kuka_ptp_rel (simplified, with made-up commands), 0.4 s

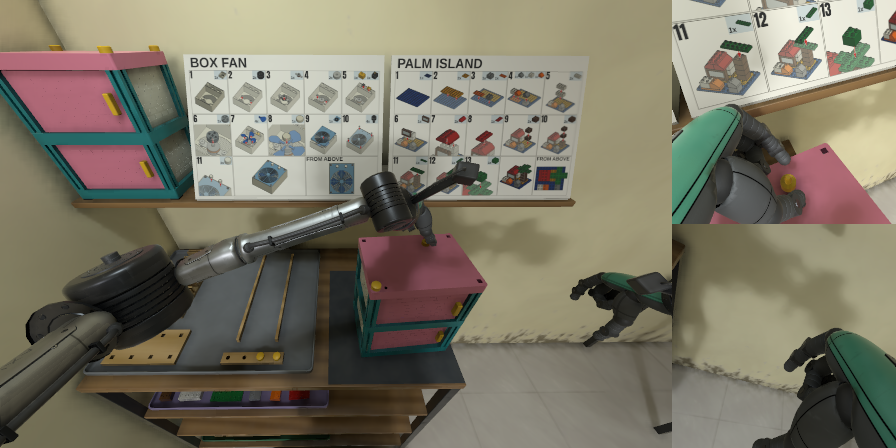R joints 83 124 -100 121 -107 38 -152, 301 -537 1001, 3 7 -100, 93 -37 0, 49, tips 15 3 125, 15 90 125, 6 43 74, -10 40 66, -21 39 60. L joints 72 4 -74 95 35 -65 90, 446 -242 1115, -3 -57 -82, -98 16 -7, 16, tips 15 -25 124, 15 -68 126, 6 -44 75, -10 -40 66, -21 -39 59. Torso joints 353. Base. Head -6 36. Camera 102 -9 1423, 78 -9 -61, -11 -99 0

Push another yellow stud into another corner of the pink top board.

R: PTP_REL {A1 0.00, A2 0.02, A3 0.06, A4 0.02, A5 0.04, A6 0.05, A7 -0.02}
R: GRIP(48.5)
L: PTP_REL {A1 -2.15, A2 -0.31, A3 1.04, A4 -1.39, A5 -1.44, A6 0.86, A7 3.95}
L: GRIP(15.9)
